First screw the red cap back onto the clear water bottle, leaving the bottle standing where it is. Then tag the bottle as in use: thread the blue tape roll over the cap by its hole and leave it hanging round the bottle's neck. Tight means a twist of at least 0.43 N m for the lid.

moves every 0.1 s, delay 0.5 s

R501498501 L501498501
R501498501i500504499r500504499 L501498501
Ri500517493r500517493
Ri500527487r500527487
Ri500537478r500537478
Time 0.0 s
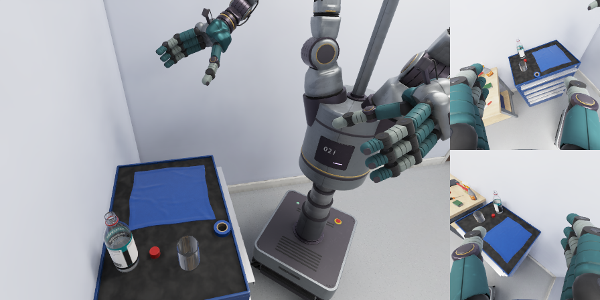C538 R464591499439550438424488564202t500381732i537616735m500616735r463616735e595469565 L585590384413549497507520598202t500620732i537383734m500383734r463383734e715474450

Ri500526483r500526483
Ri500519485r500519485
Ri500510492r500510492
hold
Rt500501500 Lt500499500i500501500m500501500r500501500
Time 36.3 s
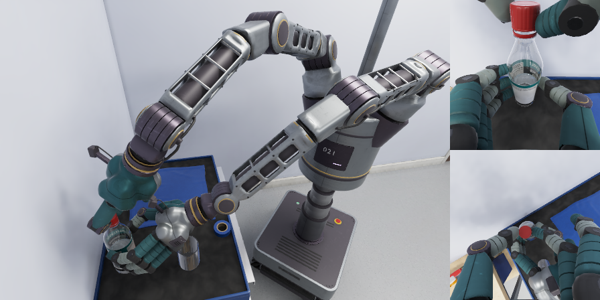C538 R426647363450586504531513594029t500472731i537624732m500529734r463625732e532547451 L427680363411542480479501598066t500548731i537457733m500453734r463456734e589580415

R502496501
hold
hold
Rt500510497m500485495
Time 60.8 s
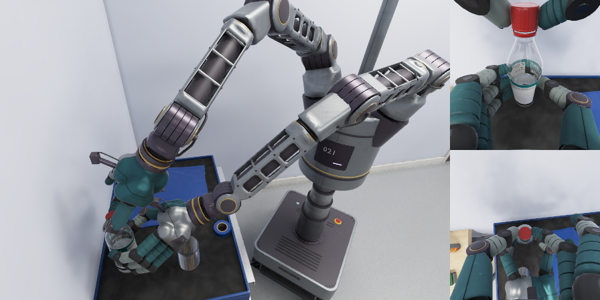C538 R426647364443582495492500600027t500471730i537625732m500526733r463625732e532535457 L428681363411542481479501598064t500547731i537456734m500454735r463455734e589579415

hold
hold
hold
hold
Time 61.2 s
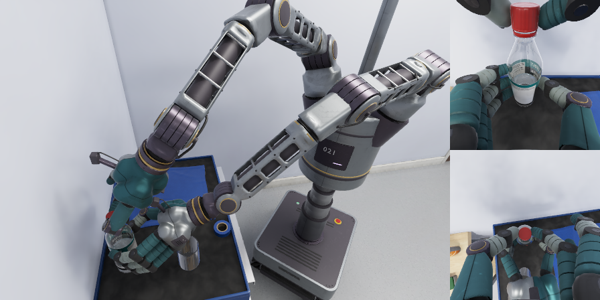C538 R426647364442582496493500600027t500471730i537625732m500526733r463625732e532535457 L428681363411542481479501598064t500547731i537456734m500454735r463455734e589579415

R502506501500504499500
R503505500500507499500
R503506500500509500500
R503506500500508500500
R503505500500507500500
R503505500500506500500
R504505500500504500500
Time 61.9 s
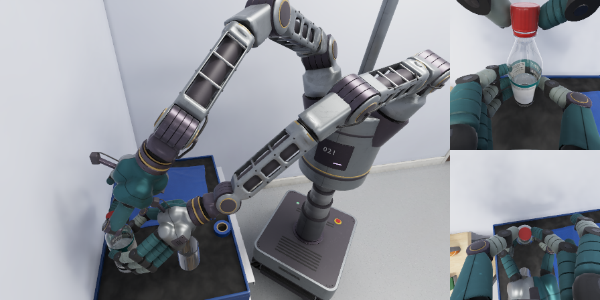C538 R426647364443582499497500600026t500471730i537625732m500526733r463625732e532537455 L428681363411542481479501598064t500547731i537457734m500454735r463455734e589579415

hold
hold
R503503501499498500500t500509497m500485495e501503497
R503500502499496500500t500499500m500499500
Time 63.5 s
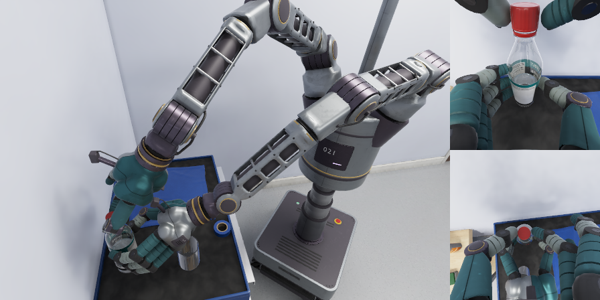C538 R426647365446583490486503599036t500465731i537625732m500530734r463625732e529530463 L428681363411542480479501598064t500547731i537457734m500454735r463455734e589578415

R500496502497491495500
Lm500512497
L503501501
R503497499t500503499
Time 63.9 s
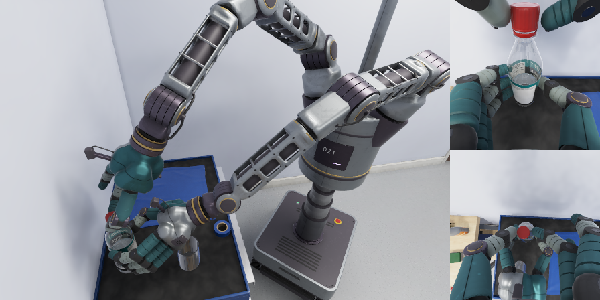C538 R426647365458587474466511593037t500465731i537625732m500530734r463625732e520528476 L428681363411542480479501598064t500547731i537457734m500454735r463455734e589578415

R502497500t500504499
hold
hold
L502501502
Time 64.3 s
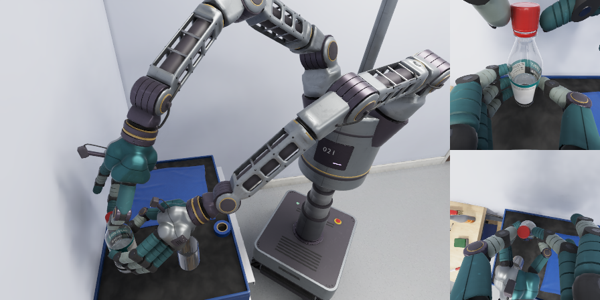C538 R426647366464588470459514590036t500465730i537625732m500530734r463625732e515529481 L428681363411542480479501598064t500547731i537457734m500454734r463455734e589578415

hold
R501498501
hold
hold
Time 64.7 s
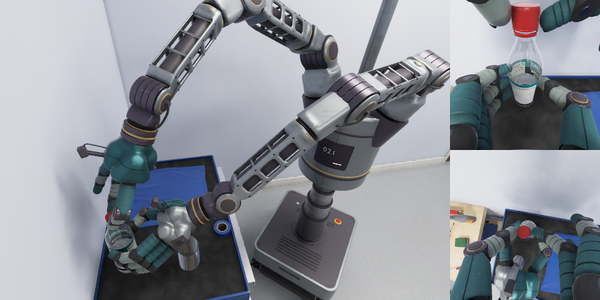C538 R426647366464588469460515590036t500466730i537625732m500530734r463625732e515529481 L428681363411542480479501598064t500547731i537457734m500454734r463456734e589578415

R503498500t500497501i500539475m500497501r500540474 L503501502
R504498499
Ri500530479m500497501
R503498500t500498501m500495500
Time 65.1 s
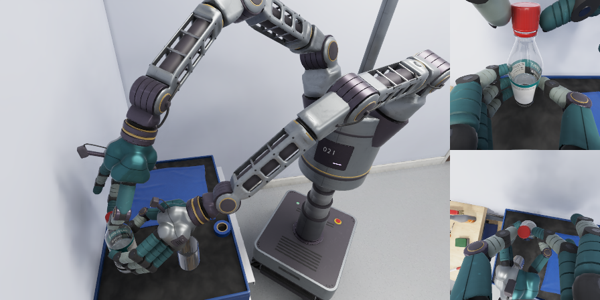C538 R426647365464588469459515590035t500467730i537625732m500530734r463625732e515529481 L428681363411542480479501598064t500547731i537457734m500454734r463456734e589578415

Rt500502500i500502498m500495498r500501499
Rt500510497i500493506m500483493r500493506
Rt500518494i500490508m500474488r500490508
Rt500519494i500490508m500471488r500490508
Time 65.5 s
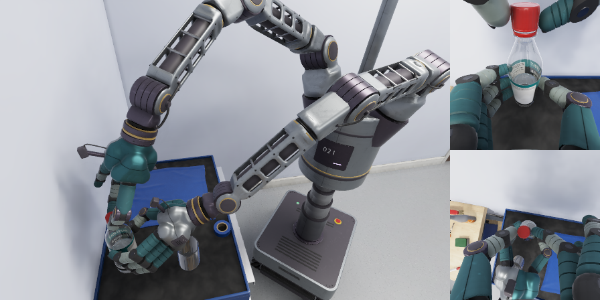C538 R426647365464588469460515590035t500464731i537659711m500528735r463660710e515529481 L428681363411542480479501598064t500547731i537457734m500454734r463456734e589578415

Rt500519494i500490508r500490508
Ri500490507r500490507
R503498500499503500500i500489507r500489507
R503498499499506500500i500489507m500471488r500489507
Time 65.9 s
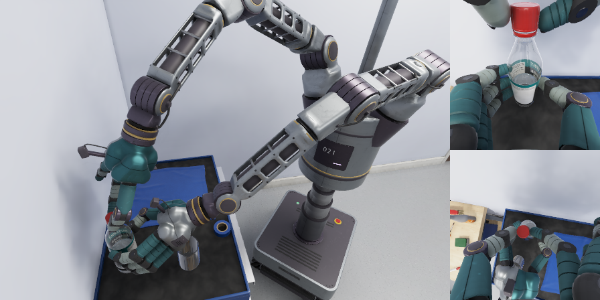C538 R426647365464588469460515590031t500466731i537660710m500524733r463660710e515529481 L428681363411542480479500598064t500547731i537457734m500454734r463456734e589578415

R503498499500508500500i500489506r500489506
R503498499500509500500i500489506r500489506
R503497499500509500500i500489506r500489506
R503497499500508500500i500490505r500490505
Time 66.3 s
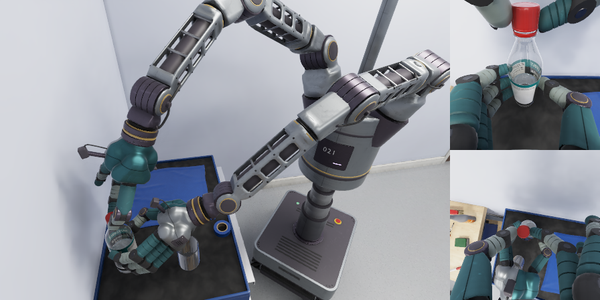C538 R427647365463588470461515591029t500467731i537645721m500524733r463645721e516529480 L428681363411542480478500598064t500547731i537457734m500454734r463456734e589578415

hold
R502497500499503500500
hold
hold
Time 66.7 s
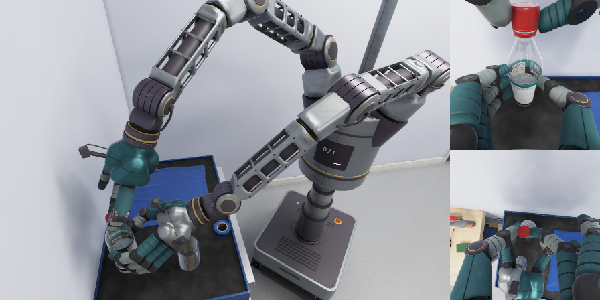C538 R427647365461588473470515594029t500468731i537633728m500524733r463634727e518529476 L428681363411542481479501598064t500547731i537457734m500454734r463455734e590578415

hold
R502497500499503500500
R502498500499504500500
R503498499500505500500e504509487
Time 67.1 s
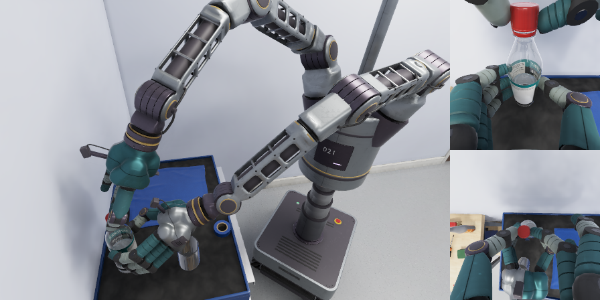C538 R427647365459588475475515596029t500468731i537625732m500525734r463626731e520529475 L428681363411542481480501598064t500546731i537456734m500454734r463455734e590579414

R503497499500505499500e505509487
R503497499499504499500
hold
hold
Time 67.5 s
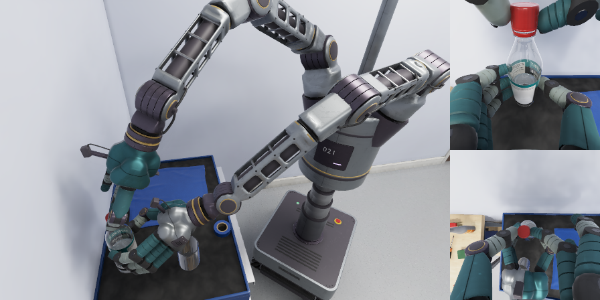C538 R427647365459588476476515596029t500468731i537625732m500525734r463626731e520529474 L428681363411542481480501598064t500546731i537456734m500454734r463455734e590579414

R502497500
hold
hold
hold
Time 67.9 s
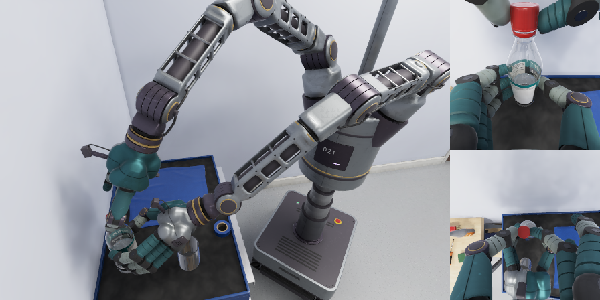C538 R427647365458588478480515597029t500468731i537625732m500525734r463625731e522529472 L428681363411542481480501598064t500546731i537456734m500454734r463455734e590578414

Rt500488500m500506500r500499501
Rt500489499i500487505m500505499
Rm500505499
R502498501500501500500t500494500i500487505m500506499r500499500
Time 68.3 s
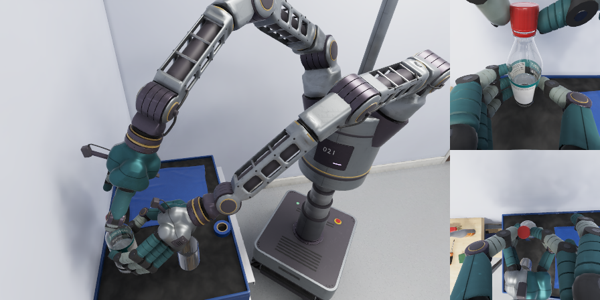C538 R427647365458588478480515597029t500468731i537625732m500525734r463625731e522529472 L428681363411542481479501598064t500546731i537456734m500454734r463455734e590578414

R501499502t500500501i500486504m500508500
Ri500486504m500510501
Rt500502501i500486504m500512502
Rt500501501i500486503m500512502 Lt500482496i500510498m500513497r500511498
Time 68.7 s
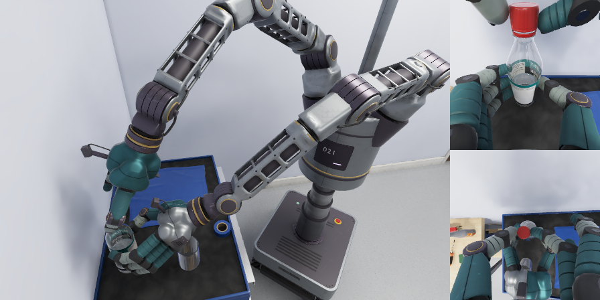C538 R427647364458588477481516597042t500459730i537616735m500529733r463625732e522529472 L428681363411542481479501598064t500546731i537456734m500454734r463455734e590578415

Ri500486503m500511501
Ri500486502m500510501
Ri500486502m500510500
Ri500486502m500509500
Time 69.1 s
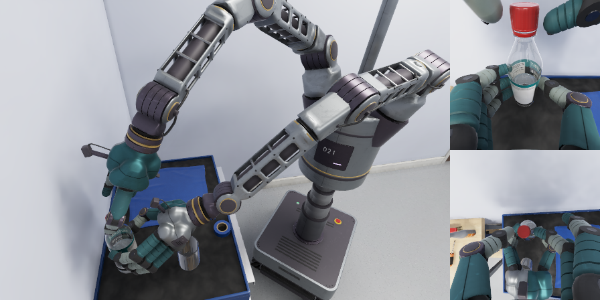C538 R427647365458588478481515597052t500458731i537602740m500538733r463624732e522529472 L428681363411542480479501598064t500546731i537456734m500454734r463455734e589578415

Ri500486501m500507499
Ri500487501m500504500
R502498500i500490500
Ri500493499
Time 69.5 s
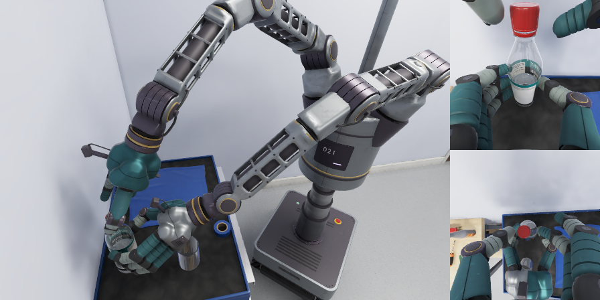C538 R427647365458588478481515597065t500459732i537585743m500551735r463624732e522529472 L428681363411542480479501598064t500546731i537457734m500454734r463455734e589578415

R502499500i500495499
Ri500495499
Ri500495499
Ri500495499
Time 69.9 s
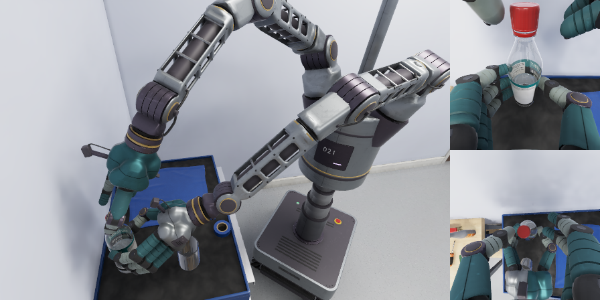C538 R427647365458588478481515597073t500459732i537568745m500559735r463624732e522529472 L428681363411542480479501598064t500546731i537457734m500454734r463455734e589578415

Ri500496499
R503498501500499498500i500496499
R505498501500497493500i500496499
R505498502500495490500i500496499
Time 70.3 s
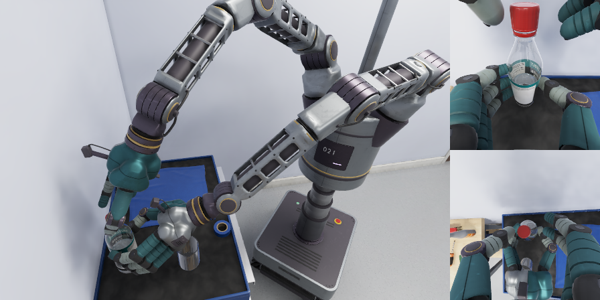C538 R427647365458588478481515597073t500459732i537561743m500560735r463624732e522529472 L428681363411542480479501598064t500547731i537457734m500454734r463455734e589578415

R505498502500494488500i500496498e474532509
R506499502500494488500i500496498e474536507
R506499502500495489500i500496498e479536503
R505499501500497492500i500496498e487530499
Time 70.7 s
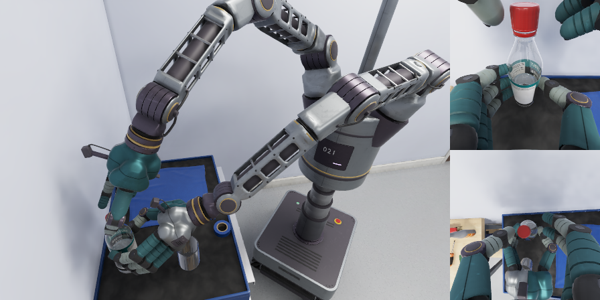C538 R428647365461589477480516597073t500459732i537555742m500560735r463624732e520530473 L428681363411542480479501598064t500547731i537457734m500454734r463455734e589578415

R504499501500498496500i500496498 L502500502
Ri500496498
Ri500496498
Ri500496498 L502500503
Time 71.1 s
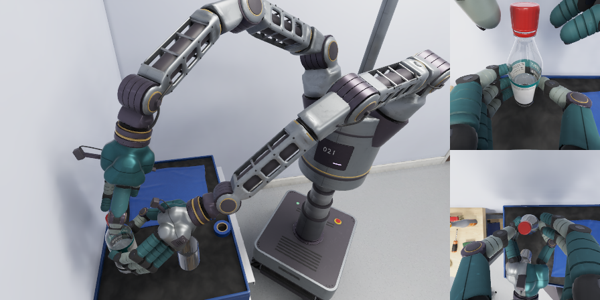C538 R430647365477594476476518595073t500459732i537549740m500560735r463624732e512539477 L428681363411542480479501598064t500547731i537457734m500454734r463456734e589578415

R502498500i500496498
Ri500496498
hold
hold
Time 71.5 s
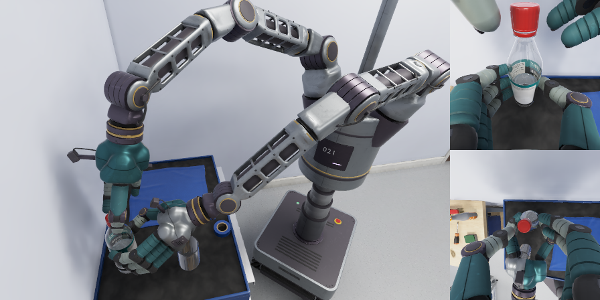C538 R430647365481595476475519595073t500459732i537544737m500560735r463624732e511542477 L428681363411542480479501598064t500547731i537457734m500454734r463456734e589578415

hold
hold
hold
hold
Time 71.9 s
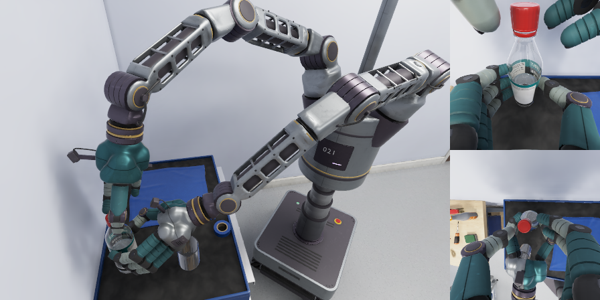C538 R430647365481595476475519595073t500459732i537540735m500560735r463624732e510542477 L428681363411542480479501598064t500547731i537457734m500454734r463456734e589578415

R503498502
hold
hold
hold
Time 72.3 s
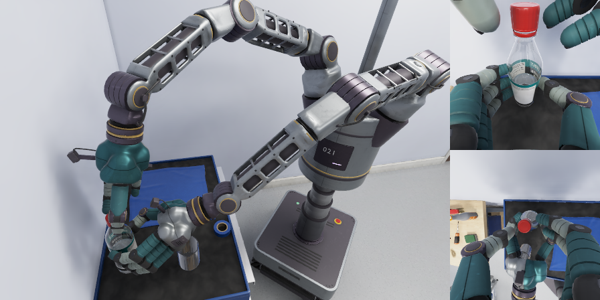C538 R430647365481595476475519595073t500459732i537539735m500560735r463624732e510542477 L428681363411542480479501598064t500547731i537457734m500454734r463456734e589578415

Rt500510502i500495502
Ri500494501
Rt500511501i500493500
Rt500513499i500491499
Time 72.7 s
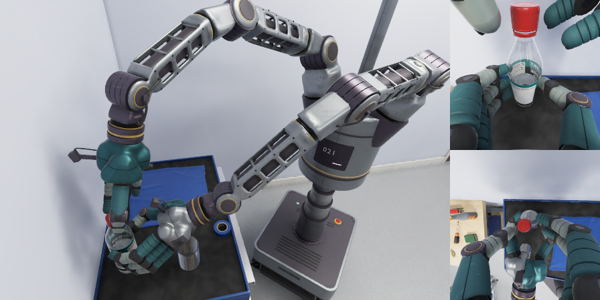C538 R431647366481595476475519595073t500459732i537539735m500560735r463624732e510542478 L428681363411542480479501598064t500547731i537457734m500454734r463456734e589578415

Rt500514498i500491499
Rt500515498i500491499
Rt500515497i500491499
Rt500516495i500491498
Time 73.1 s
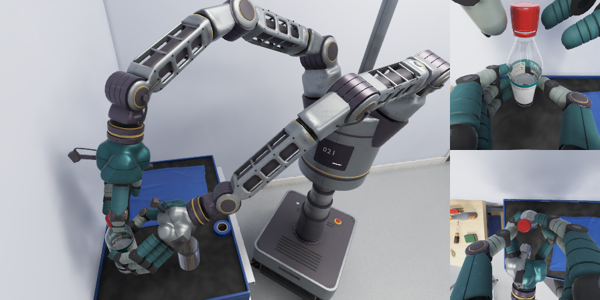C538 R431648366481595476475519595064t500468733i537534736m500560735r463624732e510542478 L428681363411542480479501598064t500547731i537457734m500454734r463456734e589578415

R501498502t500518494i500490498
Rt500519493
Rt500520491
Rt500521490
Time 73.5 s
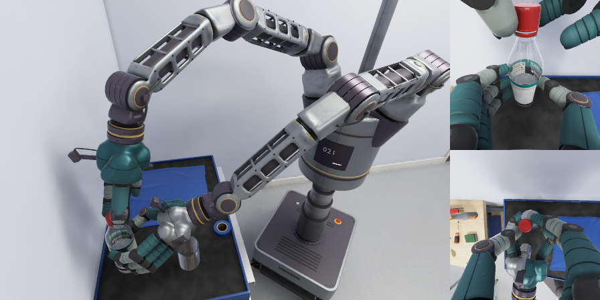C538 R431647365481595476475519595051t500481732i537526735m500560735r463624732e511542478 L428681363411542480479501598064t500547731i537457734m500455734r463456734e589578415

Rt500522489
R502499501500501500500t500522488
R502499500500503500500
R503498498500504499500
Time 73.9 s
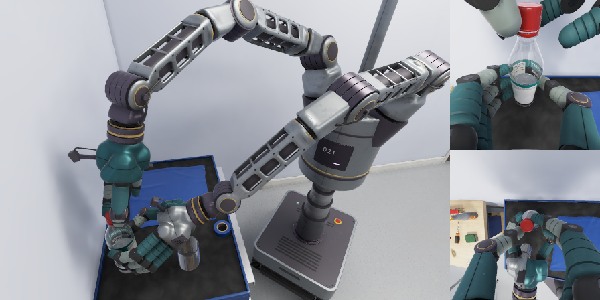C538 R431647365481595476475519595047t500485732i537528737m500560735r463624732e511542477 L428680363412542480479502598064t500548732i537458734m500455734r463456734e589578416

R503498497499505499500
R503498498499505500500
R503498499499504500500
R503497500500504499500t500503500
